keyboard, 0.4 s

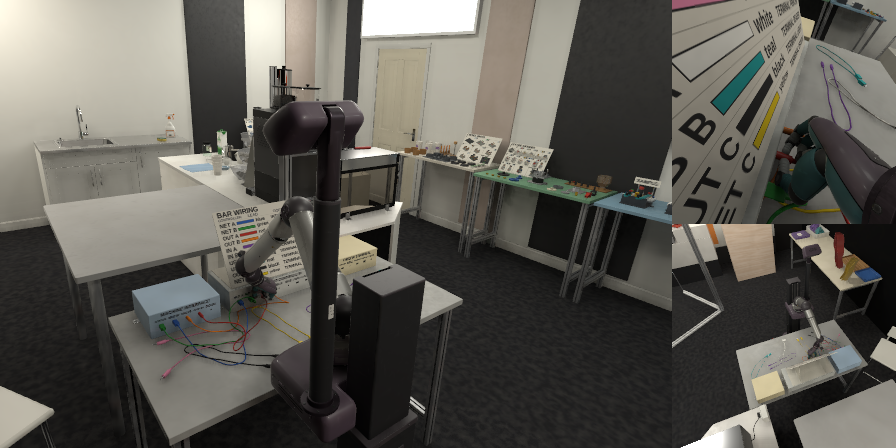R -261 864 1478, -28 93 25, 83 11 55, 0, tips 16 36 106, 18 56 109, 7 45 63, -10 43 56, -22 42 51. Base. Camera 901, 1 34 94, 100 -4 0

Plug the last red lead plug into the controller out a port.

> d26 r32 s33 z6 thumb -4 -24 12 index -4 25 13 B 1 0 0.0
